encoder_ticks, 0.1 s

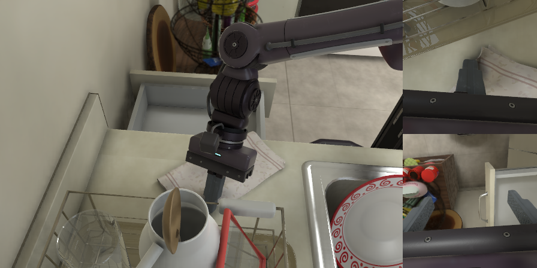R joints 146 11 -102 97 -84 55 173, 375 8 1113, 0 0 -100, 0 100 0, 110. L joints -43 139 22 87 -69 3 7, 544 512 927, 14 53 -84, 91 -40 -10, 0. Torso joints 621. Camera 536 825 1490, 5 -65 -76, -100 -9 1
3712,2170,885,3148,1093,2669,4015,110,1554,3632,2294,3040,1263,2086,2126,0,621

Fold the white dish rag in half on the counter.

3713,2170,886,3148,1093,2670,4014,110,1560,3626,2312,3034,1257,2095,2088,0,621
